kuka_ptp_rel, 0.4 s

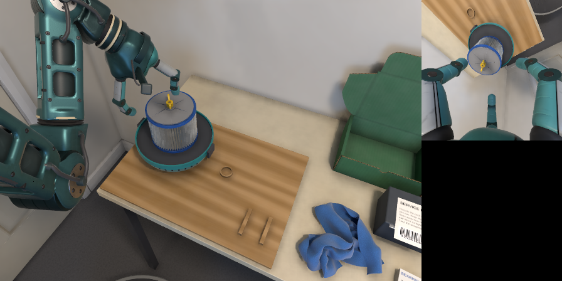R joints -21 9 128 -49 -112 -114, 440 44 315, 27 3 -96, -34 94 -7, 100, tips 0 -58 152, 50 29 153, -51 29 152. Torso joints 839. Base. Camera 51 -294 747, 57 28 -78, 43 -90 -1

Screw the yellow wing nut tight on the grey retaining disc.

PTP_REL {A1 -0.16, A2 -0.59, A3 0.94, A4 -0.17, A5 0.03, A6 -0.11}
GRIP(100.1)
